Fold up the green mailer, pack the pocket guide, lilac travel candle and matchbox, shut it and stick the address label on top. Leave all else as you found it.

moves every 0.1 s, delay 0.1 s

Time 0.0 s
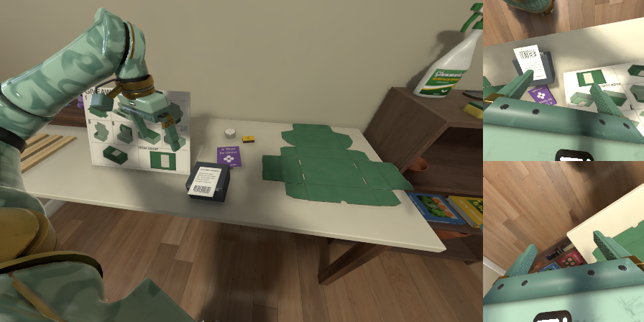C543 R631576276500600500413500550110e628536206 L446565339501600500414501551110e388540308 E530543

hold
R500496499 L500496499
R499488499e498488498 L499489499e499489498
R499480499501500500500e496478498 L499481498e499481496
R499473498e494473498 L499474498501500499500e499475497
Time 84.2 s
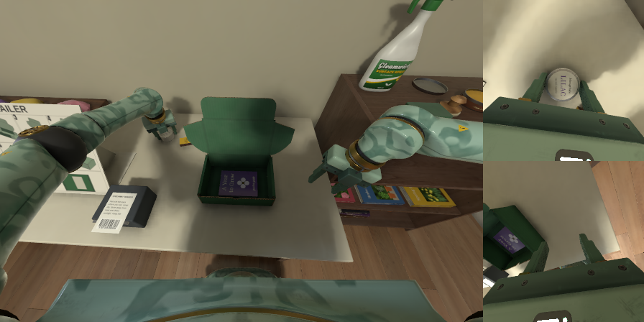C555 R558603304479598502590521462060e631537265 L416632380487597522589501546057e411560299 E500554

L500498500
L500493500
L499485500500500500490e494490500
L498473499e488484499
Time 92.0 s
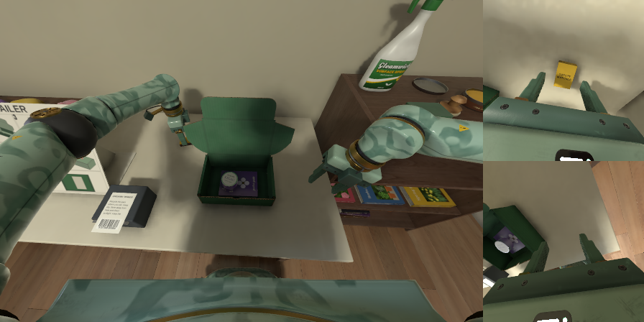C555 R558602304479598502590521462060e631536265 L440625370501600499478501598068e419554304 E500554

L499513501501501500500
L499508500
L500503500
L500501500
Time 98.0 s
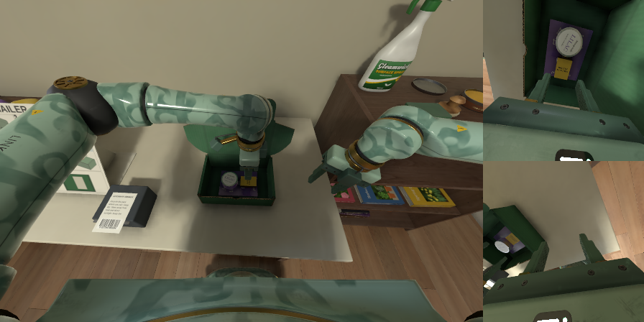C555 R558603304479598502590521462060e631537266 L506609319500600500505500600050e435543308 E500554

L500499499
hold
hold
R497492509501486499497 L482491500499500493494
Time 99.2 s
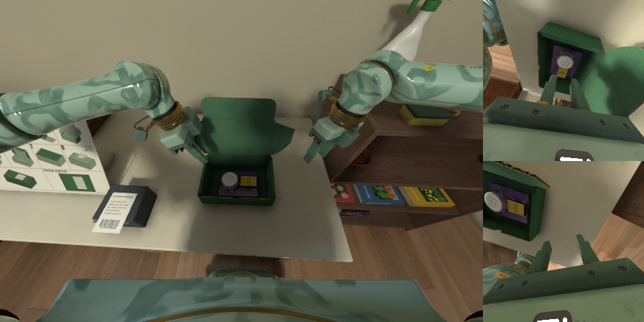C555 R552590321488599495585513551046e619528282 L473591320543590492504507600022e390545290 E500554

R494485522504465497497e480482515 L464476524497499483495
R494484523504465497500e479483514 L469479533496499484500
R492483523503465498500 L473482540496499485496
R486482524503465498500 L479488545497499487500
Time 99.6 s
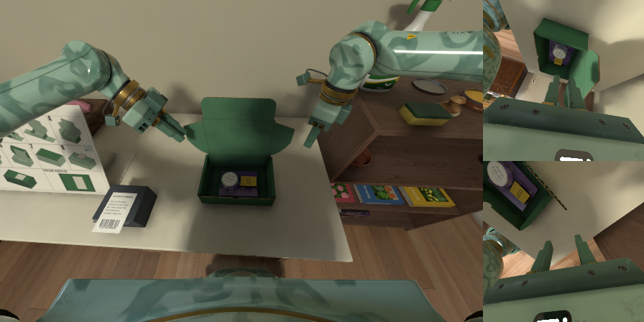C555 R549583331495600495549507587043e610521289 L459581331564576489504511599013e380546280 E500554

R479484524503468497497 L487495547498499489500
R469487522502475498500 L500508545499499493500
R465492517501484499500 L512519536500500497500
R476495510501492500500 L513516521
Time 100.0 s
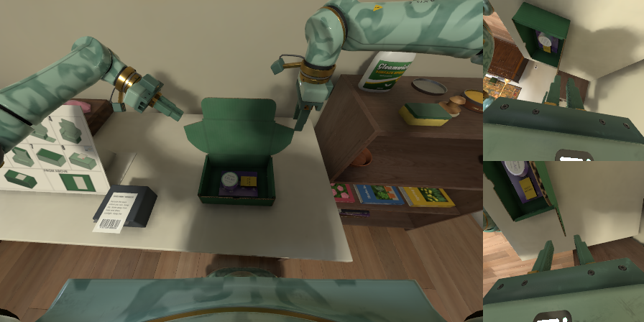C555 R538577341500600497509503600040e597515296 L455582350574566487506514599013e389549288 E500554

R491497503501497500500 L506507507
L502501500
hold
hold
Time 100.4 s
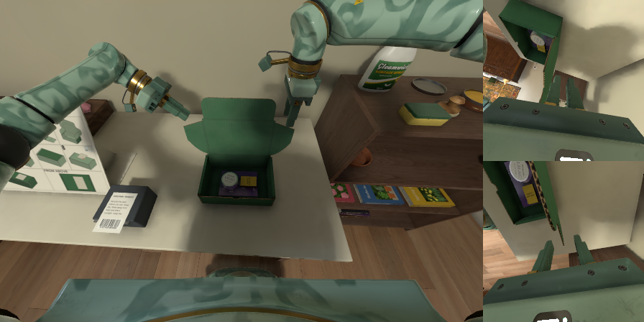C555 R534576342500600497504503600040e591514299 L457585354574566487506513599013e395551293 E500554

hold
R479499498 L501503498500499499500
R458500497 L502506496501499497500
R448501498 L501509495502500496500
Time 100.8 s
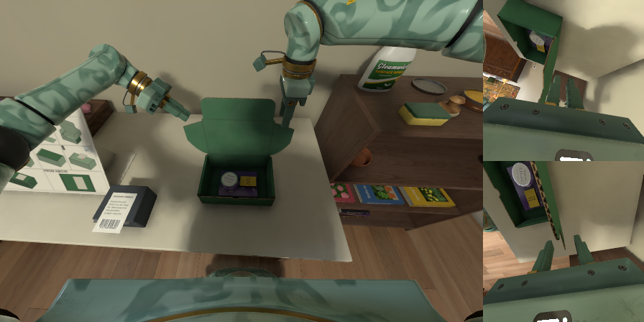C555 R528576342500600497504503600040e588514300 L458586354575565488505513599013e394551292 E500554

R449501500 L502509495502500496500
R451500499 L503507495502500496500
R455500498500501500470 L503507496502500497500
R470499498 L502508495501500497500
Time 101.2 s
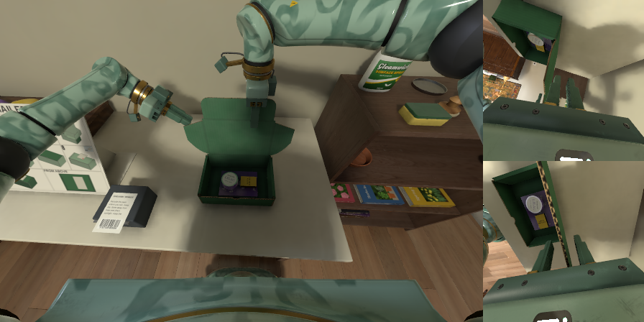C555 R506577342500600497504503600038e570515305 L459589352579561490506510599013e392555290 E500554

R489499499501500501477 L502507494501499496500
L502508489501499494500
L502508484500499492505
L501506481500500493500
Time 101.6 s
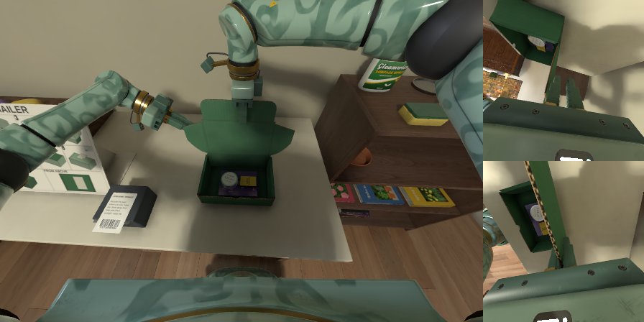C555 R501577342500600497505503600003e563516305 L459593348583555491505508600013e390559286 E500554

L503502480500500494507
L507500482
L512499486500500499516
L518499490e499499501
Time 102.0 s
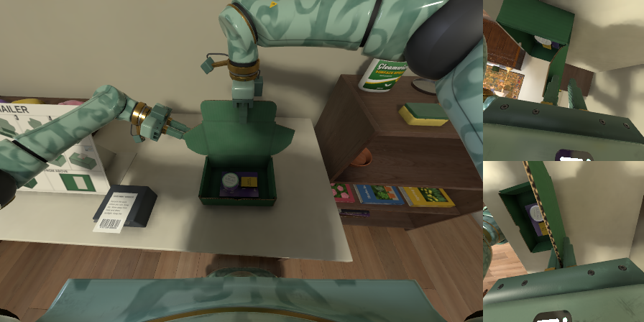C555 R501577341501600497503503600003e563516305 L462594341587549492505508600033e385563280 E500554

L521499493499501500510
L523499496
L523499498500500500500
L521499499
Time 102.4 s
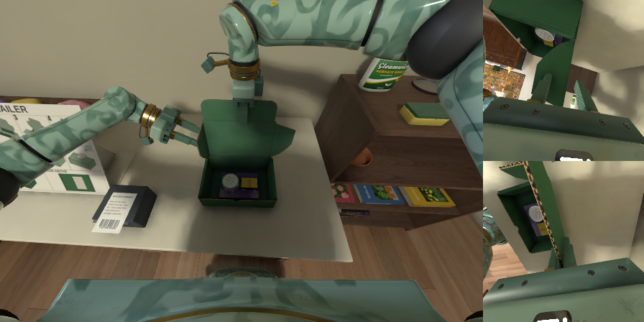C555 R502577341501600497504503600003e563516305 L470594338586549491506508599045e386563281 E500554

L519500500500500500492
L517501501
L513501502500499500487
L510500504
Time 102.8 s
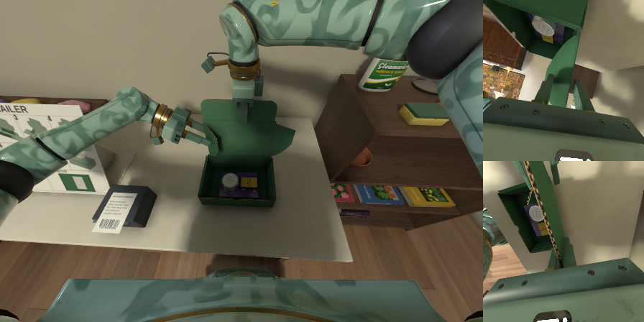C555 R502577342501600497505502600003e563516305 L477594339586549491506508599026e390564284 E500554

L508500505500500500488
L507500506
L505500506
hold
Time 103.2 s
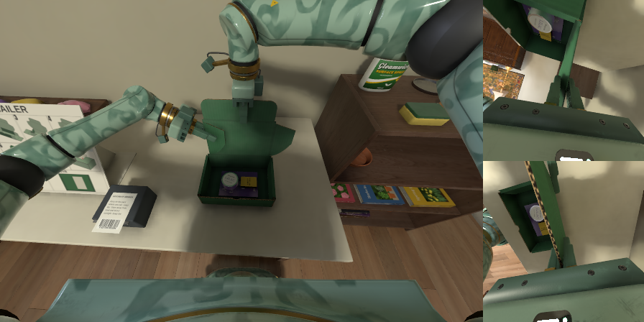C555 R502577341501600497505502600003e563516305 L480594341586549490506508599013e393565286 E500554

L501500501
hold
L501500500500499500487
hold
hold
